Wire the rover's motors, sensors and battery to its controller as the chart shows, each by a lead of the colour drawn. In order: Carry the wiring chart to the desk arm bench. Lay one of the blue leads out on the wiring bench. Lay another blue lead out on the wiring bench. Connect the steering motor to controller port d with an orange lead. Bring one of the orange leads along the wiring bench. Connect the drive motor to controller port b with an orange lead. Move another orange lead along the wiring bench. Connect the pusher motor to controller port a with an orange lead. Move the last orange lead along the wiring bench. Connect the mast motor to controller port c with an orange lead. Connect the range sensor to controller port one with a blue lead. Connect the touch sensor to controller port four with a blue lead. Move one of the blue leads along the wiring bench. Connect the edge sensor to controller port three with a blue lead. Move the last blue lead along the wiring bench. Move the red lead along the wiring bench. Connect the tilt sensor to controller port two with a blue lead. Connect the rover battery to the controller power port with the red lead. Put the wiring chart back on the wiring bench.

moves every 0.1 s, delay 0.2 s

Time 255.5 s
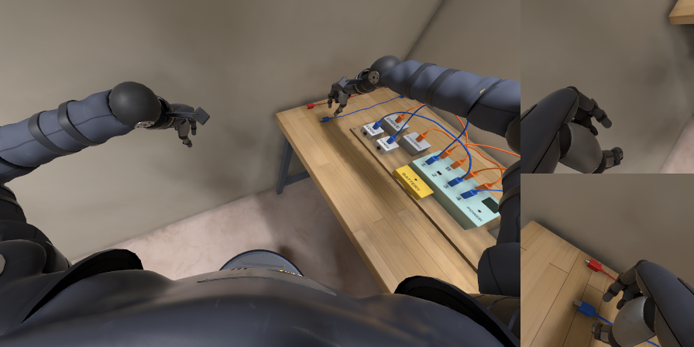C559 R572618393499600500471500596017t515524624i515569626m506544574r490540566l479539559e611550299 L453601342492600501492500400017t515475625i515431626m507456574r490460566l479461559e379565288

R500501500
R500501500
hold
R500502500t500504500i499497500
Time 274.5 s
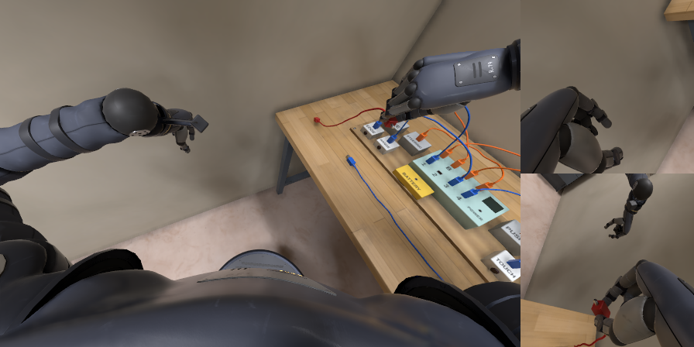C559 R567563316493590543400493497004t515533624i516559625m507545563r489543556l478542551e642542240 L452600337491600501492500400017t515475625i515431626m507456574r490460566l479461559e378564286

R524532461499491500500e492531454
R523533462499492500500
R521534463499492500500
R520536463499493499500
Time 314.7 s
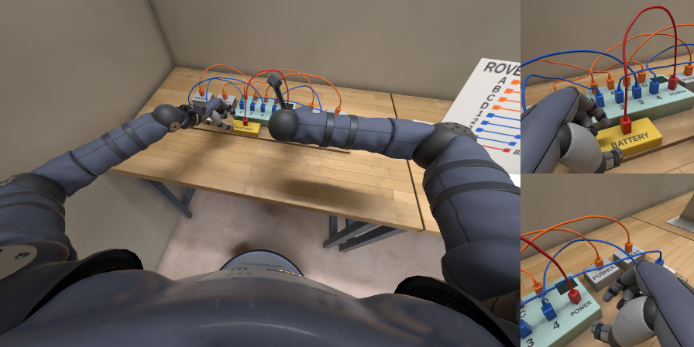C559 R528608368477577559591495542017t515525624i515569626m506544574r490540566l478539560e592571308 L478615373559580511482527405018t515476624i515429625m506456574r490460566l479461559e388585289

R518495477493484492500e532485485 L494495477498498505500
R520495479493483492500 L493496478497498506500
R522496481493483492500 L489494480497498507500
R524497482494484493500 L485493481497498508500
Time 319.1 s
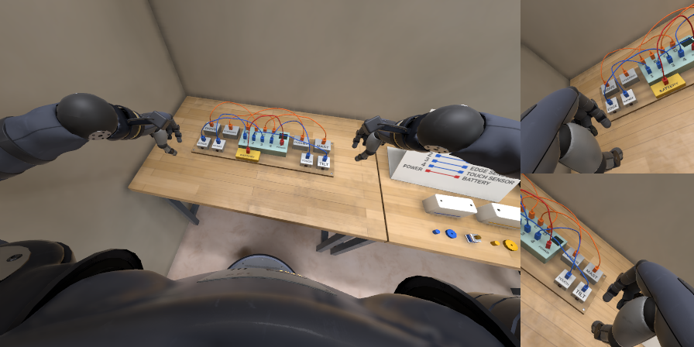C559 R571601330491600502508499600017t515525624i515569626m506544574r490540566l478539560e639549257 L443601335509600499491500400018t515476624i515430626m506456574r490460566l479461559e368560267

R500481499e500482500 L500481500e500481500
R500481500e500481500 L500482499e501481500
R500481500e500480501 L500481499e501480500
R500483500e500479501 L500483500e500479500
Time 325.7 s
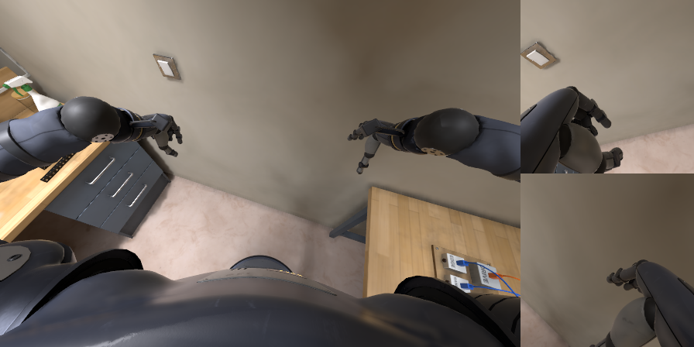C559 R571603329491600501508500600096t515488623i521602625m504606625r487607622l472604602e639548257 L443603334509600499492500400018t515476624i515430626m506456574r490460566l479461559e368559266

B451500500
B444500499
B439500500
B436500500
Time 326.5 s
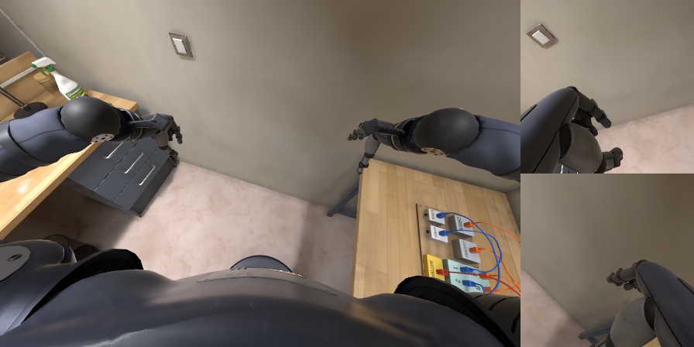C559 R571603330491600501508500600096t515488623i521602625m504606625r487607622l472604602e639548261 L443602335509600499492500400018t515476624i515430626m506456574r490460566l479461559e369559270

B450500500
B459500500
B469500500
B480500500
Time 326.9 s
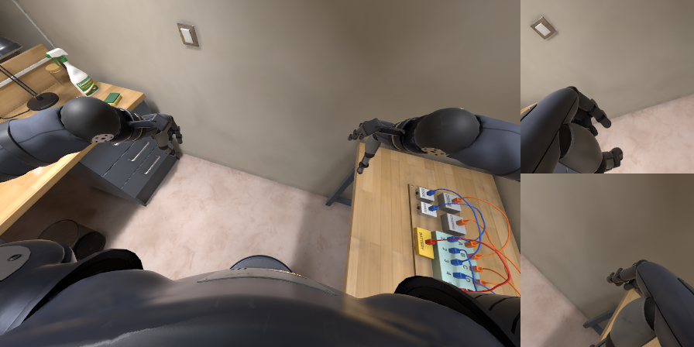C559 R571602330491600502508499600096t515488623i521602625m504606625r487607622l472604602e639548260 L443602335509600500492500400018t515476624i515430626m506456574r490460566l479461559e369559270

B491500499
B498500496
B501500488
B501500478
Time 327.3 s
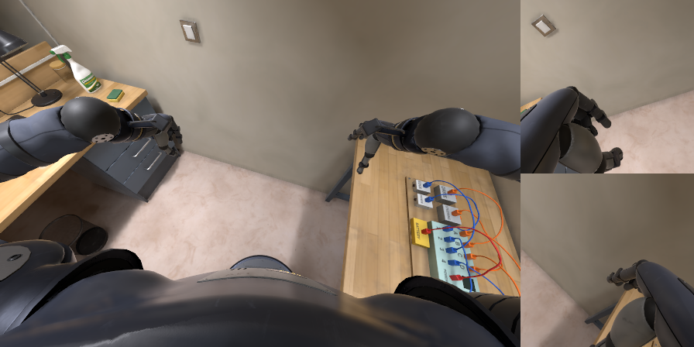C559 R571602330491600502508499600096t515488623i521602625m504606625r487607622l472604602e639548258 L443602335509600500492500400018t515476624i515430626m506456574r490460566l479461559e368559268

L501499499500501500500 B500500469
R502499497 B500500461
B500500453
L501500501 B500500446
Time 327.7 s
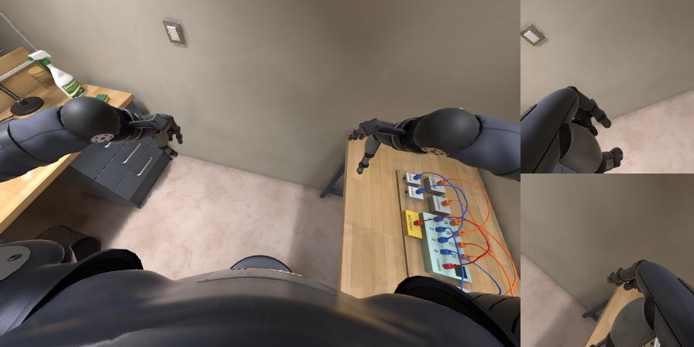C559 R571602330492600501508499600096t515488623i521602625m504606625r487607622l472604602e639548257 L443602335509600499491500400018t515476624i515430626m506456574r490460566l479461559e368559267

B500500439
B500500433
R501500499 L501500499 B500500428
B500500424
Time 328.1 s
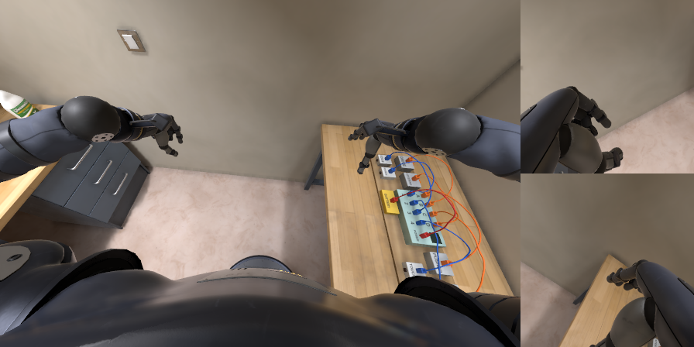C559 R571602329491600501508499600096t515488623i521602625m504606625r487607622l472604602e638548260 L443602335509600499492500400018t515476624i515430626m506456574r490460566l479461559e368559263

B500500421
L501500500 B500500420
R500500500 B500500419
B500500419
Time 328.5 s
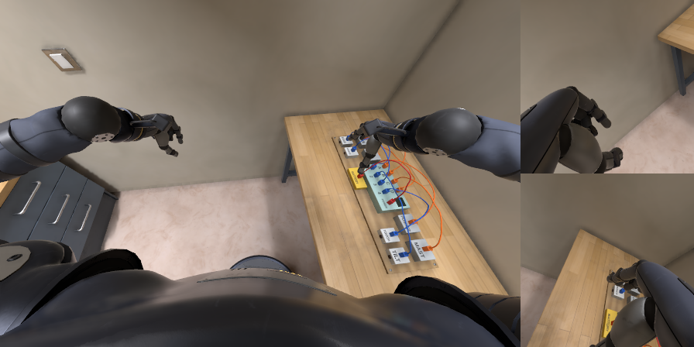C559 R571602329491600501508499600096t515488623i521602625m504606625r487607622l472604602e638548261 L443602335509600499492500400018t515476624i515430626m506456574r490460566l479461559e367559263

B500500420
L500499499 B500500422
B500500425
B500500430
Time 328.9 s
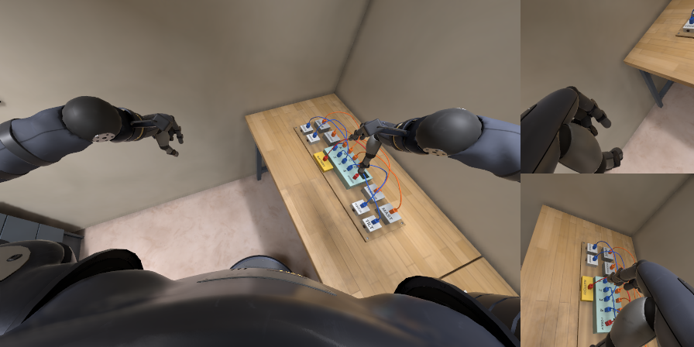C559 R571602329491600501508499600096t515488623i521602625m504606625r487607622l472604602e638548260 L444603335509600499492500400018t515476624i515430626m506456574r490460566l479461559e367559263

B500500436
R499500500 B500500442
B500500449
R499500500 B500500456
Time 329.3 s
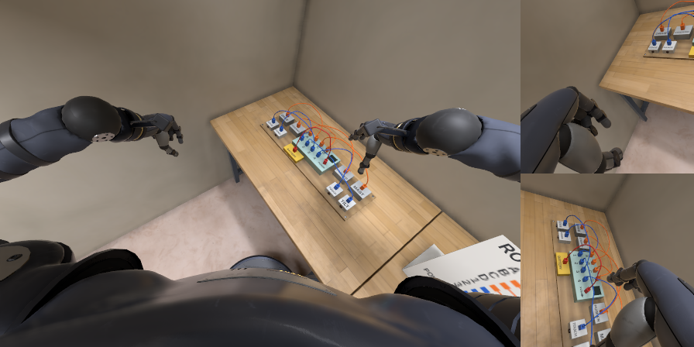C559 R571602329491600501508499600096t515488623i521603625m504606625r487607622l472604602e638548259 L443602335509600499491500400018t515476624i515430626m506456574r490460566l479461559e367559264

L499500499 B500500465
B500500473
B500500483
R498499501 L498500500 B500500492
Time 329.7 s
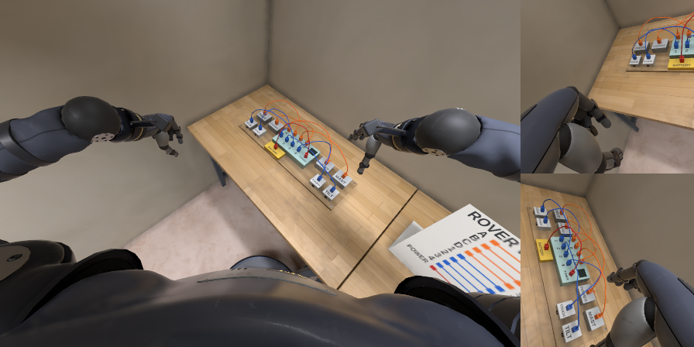C559 R571603329491600501508499600096t515488623i521603625m504606625r487607622l472604602e639548258 L443602335509600499491500400018t515476624i515430626m506456574r490460566l479461559e368559266

hold
R499500500
hold
hold
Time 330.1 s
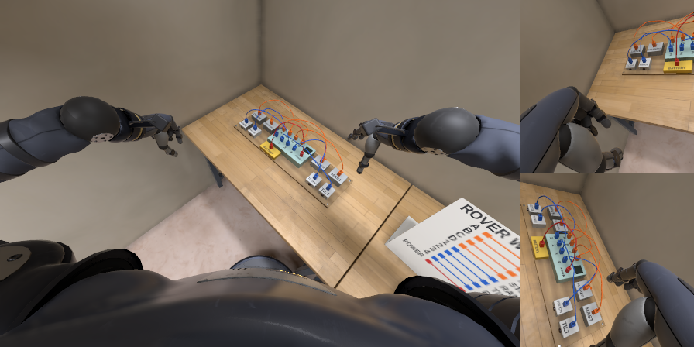C559 R571602330491600501508499600096t515488623i521603625m504606625r487607622l472604602e639548257 L443602335509600499491500400018t515476624i515430626m506456574r490460566l479461559e368559267

hold
hold
hold
hold
hold
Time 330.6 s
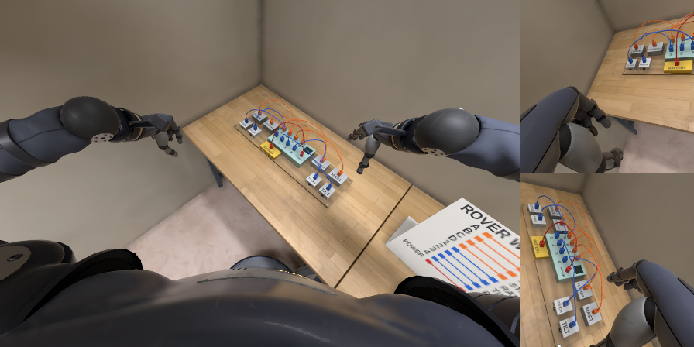C559 R571603330491600501508499600096t515488623i521603625m504606625r487607622l472604602e639548257 L443602335509600499492500400018t515476624i515430626m506456574r490460566l479461559e368559267

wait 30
R515498495499503502500t500511502i500495501m500494500r500494500l500496502
R531496490498506503500t500517502i500488501m500488500r500488500l500491505
R543494486497507504500t500515501m500488500r500488500
R548493483497508505500t500511500i501494499m500488500r500488500l500494503
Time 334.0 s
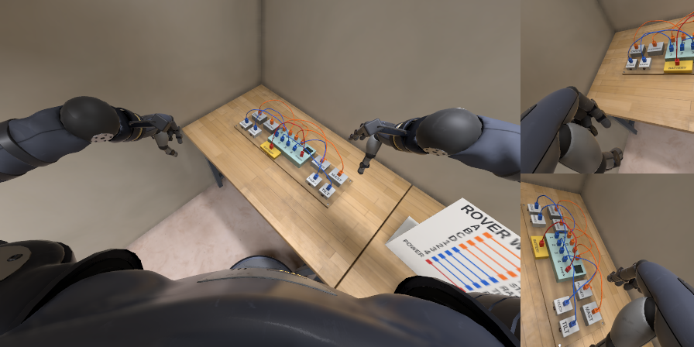C559 R573602329490600501509500600096t515490623i521602625m504605625r487605622l472603603e640548254 L443602335509600499491500400018t515476624i515430626m506456574r490460566l479461559e369559266

R549493480496509505500t500510500i501494499m500488500r500488500l501492503
R548494477496509505500t500513500i500491499m500488500r500488500l501491502
R547495475496509505500t500511500i500490500m500488500r500488500l500489501
R546496473496510505500t500502500i500488500m500494500r500495500l500488500e491507453
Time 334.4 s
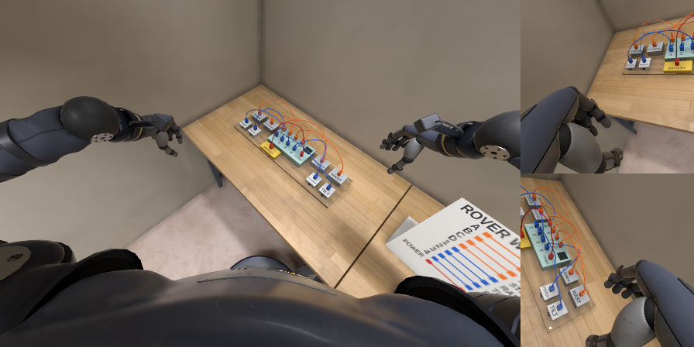C559 R592600322483599498521506598065t515509625i521589626m504588625r487588622l472593608e642549233 L443602335509600499491500400018t515476624i515430626m506456574r490460566l479461559e368559267

R546496471496510505500t500502500i500495500m500495500r500495500l500496500
R546496471496509505500t500502500i500495500m500496500l500496500
R547497472496509505500t500503499i500499499m500498499
R547498473496509505500t500501500i500498500m500499500e489506473
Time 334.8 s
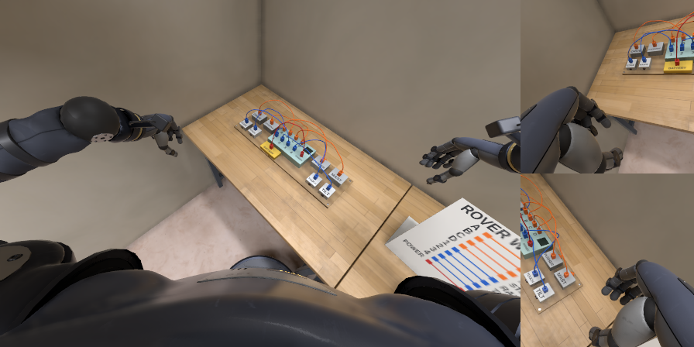C559 R613597310475597495534513593045t515517625i521576626m504577625r487578622l473579609e639552211 L443602335509600499491500400018t515476624i515430626m506456574r490460566l479461559e368559267

R547499474496510505500
R547500474495510505500
R548502474495510505500
R549503475496509505500e497503495
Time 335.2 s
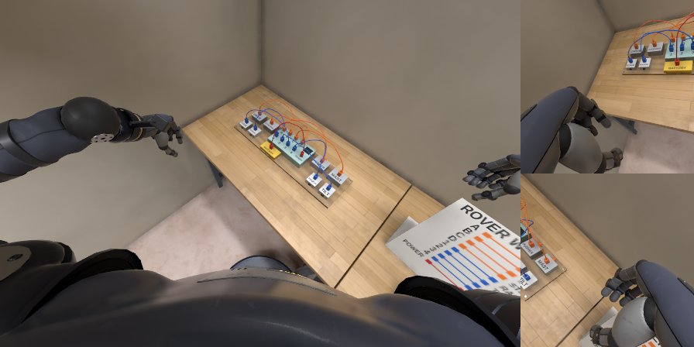C559 R633597298466594494546522586041t515519625i521575625m504575625r487575622l472577609e634554199 L443603335509600499491500400018t515476624i515430626m506456574r490460566l479461559e368559267

R549505476496509505500
R548507476496510505500
R547510476496510505500
R547513477496510505500
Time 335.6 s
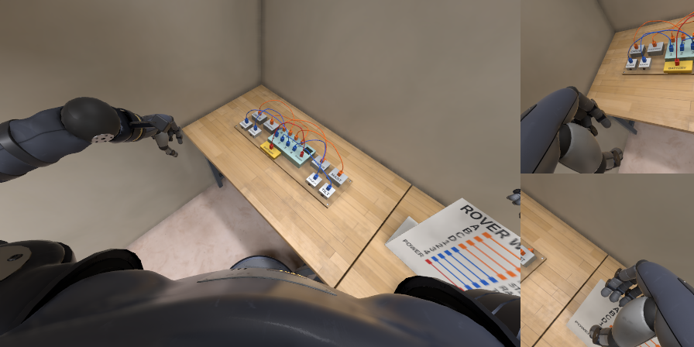C559 R654598287458590494555531577041t515519625i521574626m504575625r487575622l472577609e632555196 L443603335509600499491500400018t515476624i515430626m506456574r490460566l479461559e368559267

R546517477496509504500e506502512
R545520477496508504500
R542524478497508504500
R539528479497508503500
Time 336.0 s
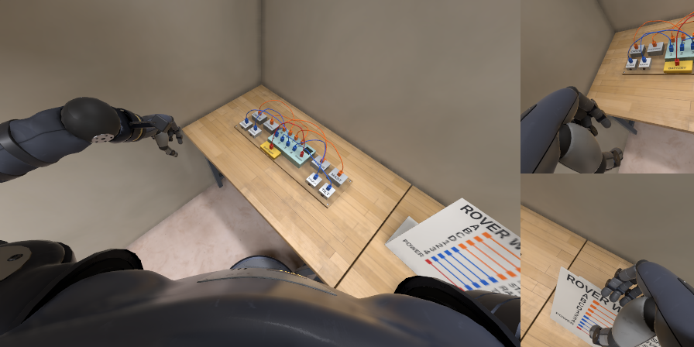C559 R674603276450586495563540566041t515519625i521574626m504575625r487575622l472577609e634554199 L443603335509600499492500400018t515476624i515430626m506456574r490460566l479461559e368559267

R534530481497506502500
R528529484498504502500
R520525488499503501500
R514520492499503500500
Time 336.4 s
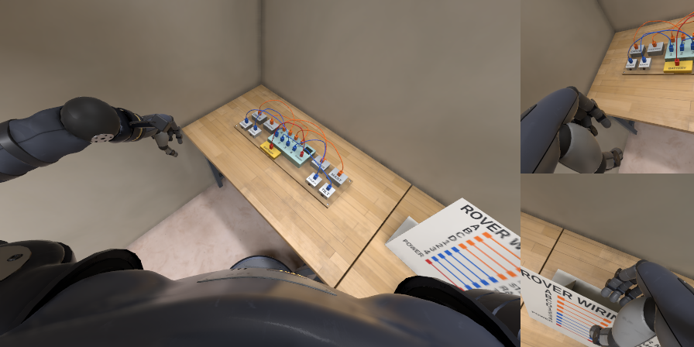C559 R691615267444583497567547558041t515519625i521574626m504575625r487575622l472577609e637554209 L443602335509600499491500400018t515476624i515430626m506456574r490460566l479461559e368559267

R508512495
hold
hold
hold
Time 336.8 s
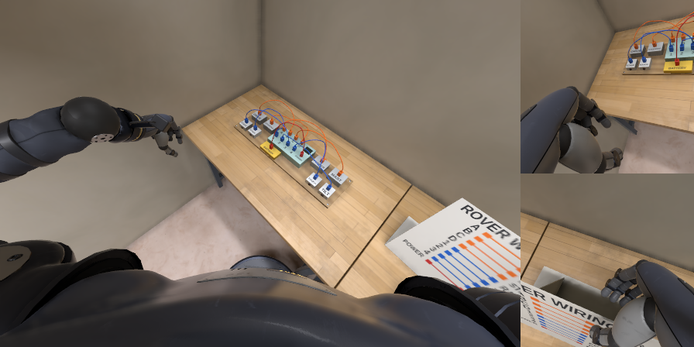C559 R697623263442582499568549554041t515519625i521574626m504575625r487575622l472577609e640555216 L443603335509600499492500400018t515476624i515430626m506456574r490460566l479461559e368559266

hold
hold
hold
R500500499
hold
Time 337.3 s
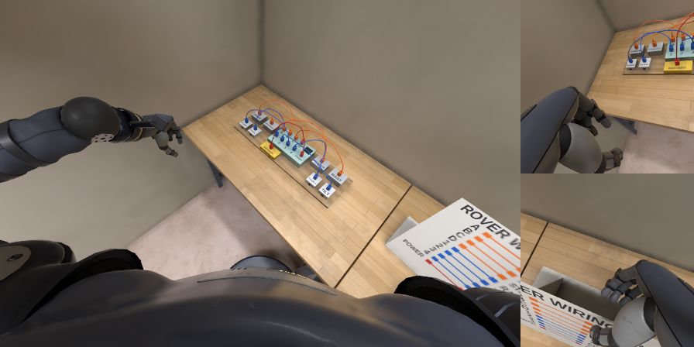C559 R697623263443582498568549554041t515519625i521574626m504575625r487575622l472577609e640555216 L443603335509600499492500400018t515476624i515430626m506456574r490460566l479461559e368559267

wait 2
R493508500501497501500t500506500i500495500m500495500r500495500l500495500
R486517500502495502500
R484521500502495502500t500506500i500494500m500495500r500495500l500495500
R484521500501496501500t500501500i500499500m500499500r500495500l500496500
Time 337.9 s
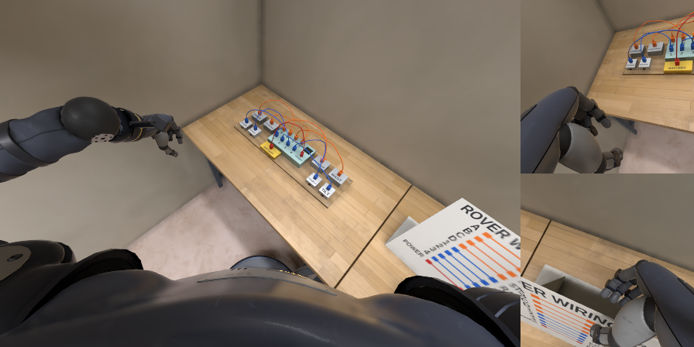C559 R695626263442581498566549557035t515522625i521572626m504572625r487573622l472574609e640555216 L443603335509600499491500400018t515476624i515430626m506456574r490460566l479461559e368559267

R486519500501498500500t500509498i500495499m500497499
R489514499t500502500i500498500m500497500
R494507500t500506498i500496499m500498499
Rt500498500i500501500m500499500
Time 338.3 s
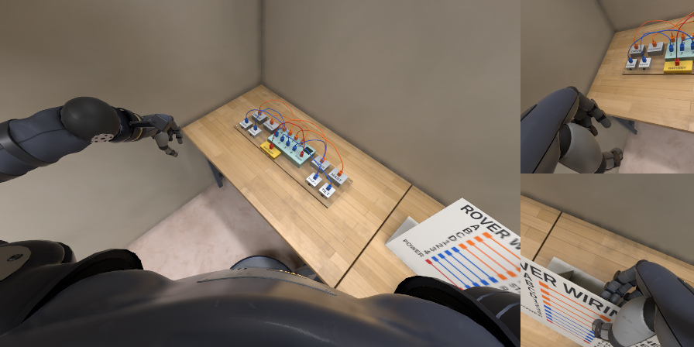C559 R689635263441581496563549561024t515529624i521566625m504568625r487567622l472569609e639557213 L443603335509600499491500400018t515476624i515430626m506456574r490460566l479461559e368559267

Ri500501500
R500500500t500501501i500498501m500497501r500496500l500496500
Rm500496501r500495500l500495500
Rt500504500i500495500m500495500r500495500l500495500
Rt500504500i500494500m500494500r500495500l500495500
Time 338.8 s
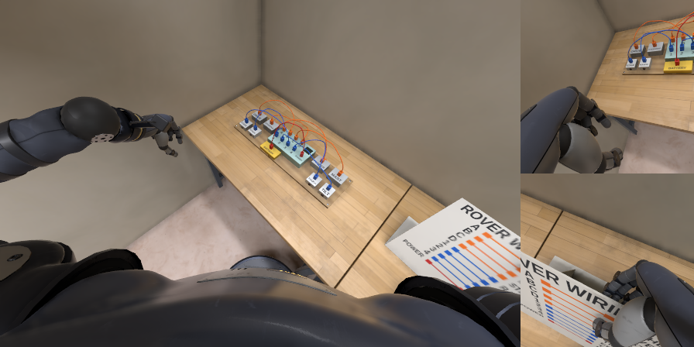C559 R688636263441581496563549561022t515529624i521566625m504566625r487566622l472568609e638557212 L443603335509600499491500400018t515476624i515430626m506456574r490460566l479461559e368559267

Rt500504500i500494500m500494500r500495500l500495500
Rt500504500i500494500m500495500r500494500l500494500
Rt500504500i500494500m500494500r500494500l500494500
Rt500504500i500498499m500494499r500494500l501494500
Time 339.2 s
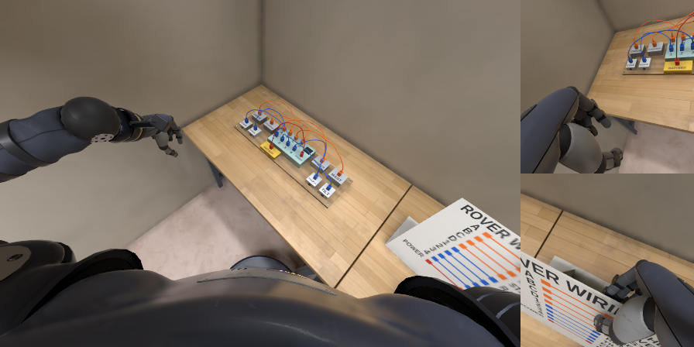C559 R688636263441581496563549561010t515534624i521559626m504559626r487559622l472561609e638557212 L443603335509600499491500400018t515476624i515430626m506456574r490460566l479461559e368559267

Rt500504500i500500499m500495499
Rt500504500m500499499
Rt500506498i500496499m500498499r500496500l500496500
Rt502519492i499488496m500494497r501496498
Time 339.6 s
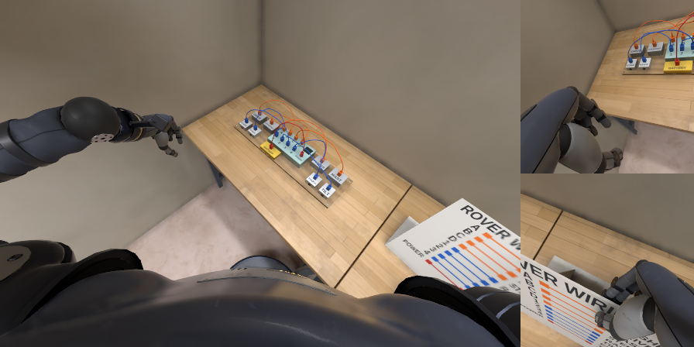C559 R688636263441581496563549561001t515538624i521555625m504553626r487552622l473554609e638557212 L443603335509600499492500400018t515476624i515430626m506456574r490460566l479461559e368559267

R500500500t504530484i498482493m500490495r502493497
Rt505534481i498482491m501489494r502493497
Ri500481491m501489494
hold
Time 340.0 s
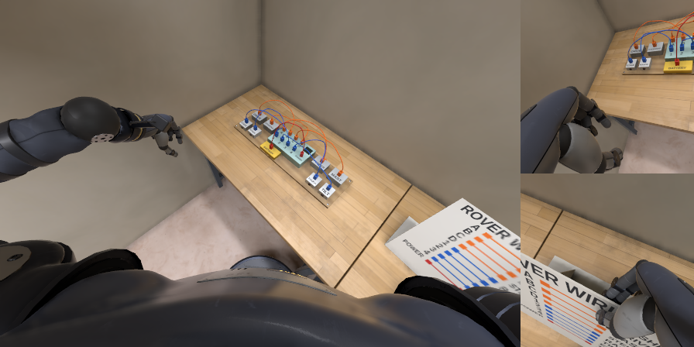C559 R688636263441581496563549561000t515541624i519554625m504553625r487551622l472550610e638557212 L443602335509600499491500400018t515476624i515430626m506456574r490460566l479461559e368559267

Rt502533482
hold
hold
hold
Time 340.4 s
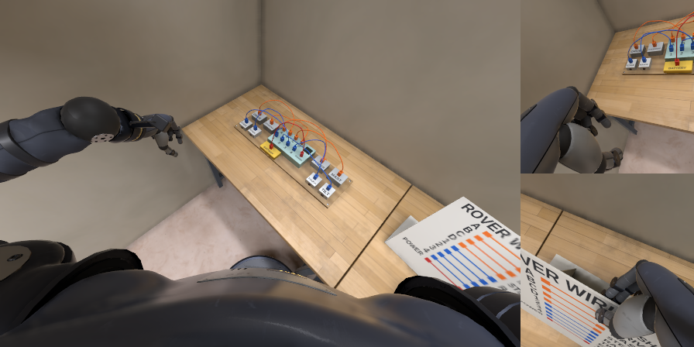C559 R688636263441581497563549561000t517541624i522553625m504552625r488550622l472550609e638557212 L443602335509600499492500400018t515476624i515430626m506456574r490460566l479461559e368559267

hold
R500498500
hold
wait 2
R495492498501500499500
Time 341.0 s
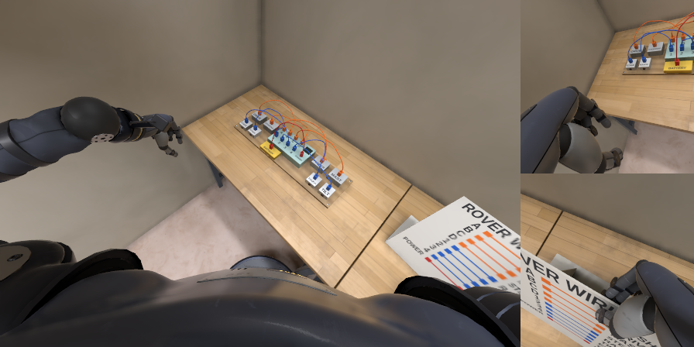C559 R688636263441581497563548561000t517541624i522553625m504552625r488550622l472550609e638557212 L443602335509600499491500400018t515476624i515430626m506456574r490460566l479461559e368559267

R490484495502499497500
R485476494504498495500e486499464
R480470496505497494500
R479467501505496494500
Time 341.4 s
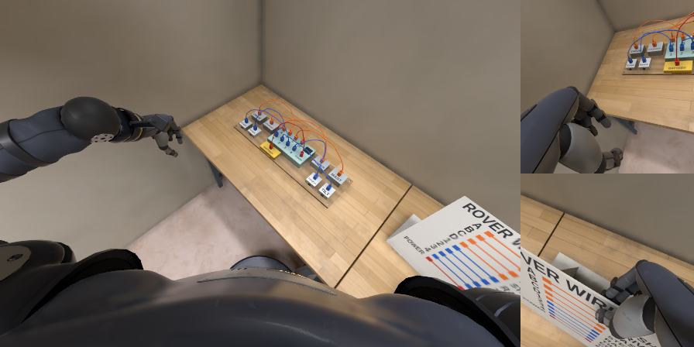C559 R686633262443582497564546562000t517541624i522553625m504552625r488550622l472550609e636556206 L443603335509600499491500400018t515476624i515430626m506456574r490460566l479461559e368559266

R479470505504495495500
R482477508503495497500
R487484508502496498500
R493491505501497500500
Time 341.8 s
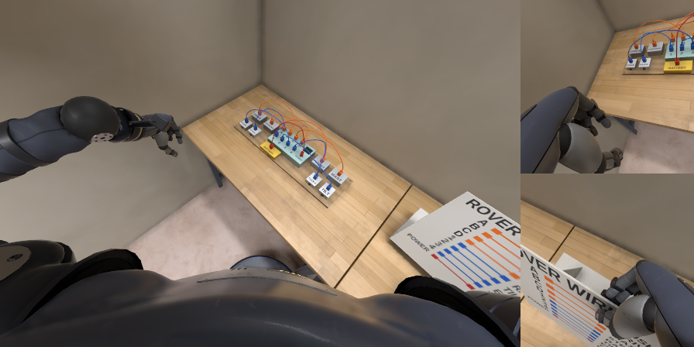C559 R678620262451587501564535569000t517541624i522554625m504552625r488549622l472550609e630554192 L443602335509600499492500400018t515476624i515430626m506456574r490460566l479461559e368559267

hold
hold
hold
hold
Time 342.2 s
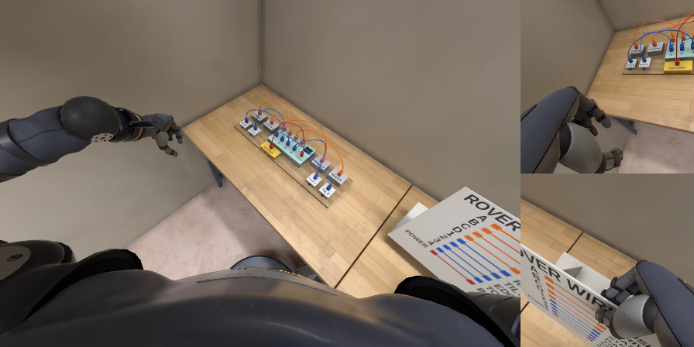C559 R674616264452588500561533572000t517541624i522554625m504552625r488549622l472550609e628553190 L443602335509600499491500400018t515476624i515430626m506456574r490460566l479461559e368559267

hold
hold
R499500500
Rt501532482i497480490m500491495
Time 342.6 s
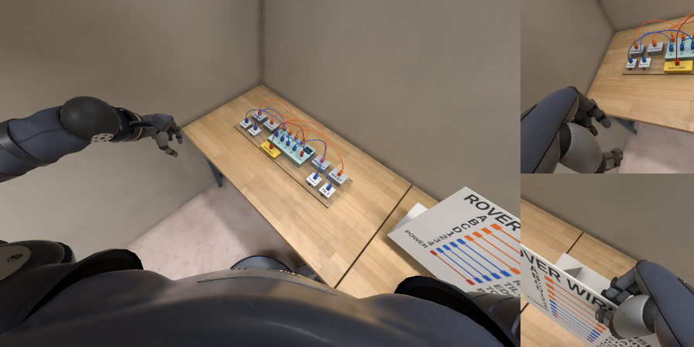C559 R674616264452588500561533572000t517541624i522554625m504552625r488549622l472550609e628553190 L443602335509600499491500400018t515476624i515430626m506456574r490460566l479461559e368559267

hold
hold
R494497509500498500500
R488495519500495500500
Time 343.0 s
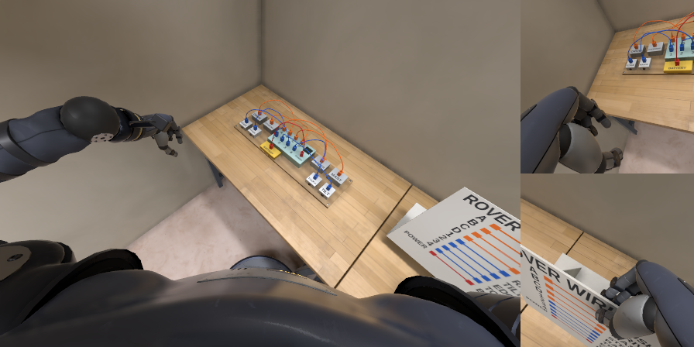C559 R674616264452588500561533572000t517541624i522553625m503551625r488549622l472550609e628553190 L443602335509600499492500400018t515476624i515430626m506456574r490460566l479461559e368559267

R482493528500493501500
R478491533500492502500
R473489536500491502500
R470489537500490501500
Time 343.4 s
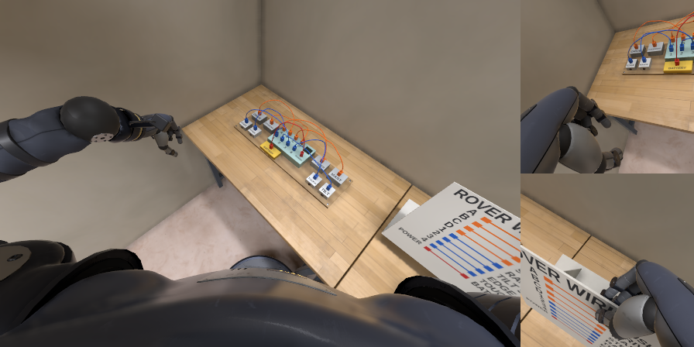C559 R670615271452588497556533576000t517541624i523553625m503551624r488549622l472550609e630553193 L443602335509600499492500400018t515476624i515430626m506456574r490460566l479461559e368559267

R467488535500490501500e508501517
R465486532500491502500
R463484528501492501500
R460483524501494501500
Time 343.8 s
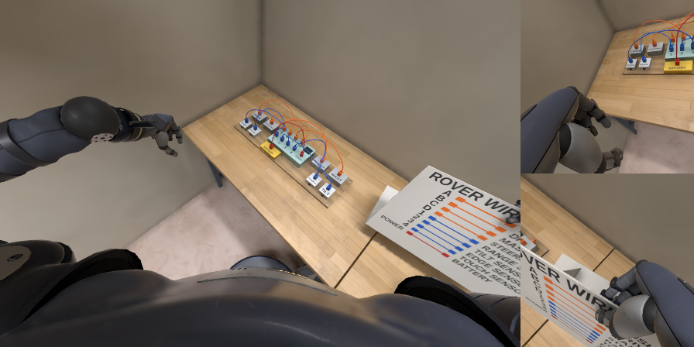C559 R657610287451587490544534583000t517541624i523553625m503551624r488549622l472550609e634552200 L443602335509600499492500400018t515476624i515430626m506456574r490460566l479461559e368559266

R458481518500495501500
R456481511
R455483509500498500500e501501503
R455485511500498501500e502503506
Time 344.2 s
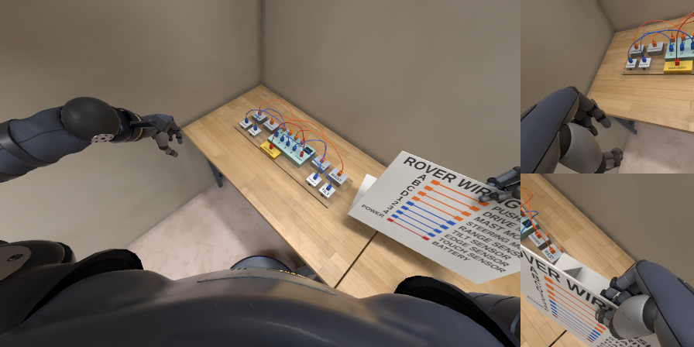C559 R638602298451586485535534587000t517541624i523553625m503551624r488549622l472550609e636551205 L443603335509600499492500400018t515476624i515430626m506456574r490460566l479461559e368559266

R455487514
R455490516
R455493518
R455494520
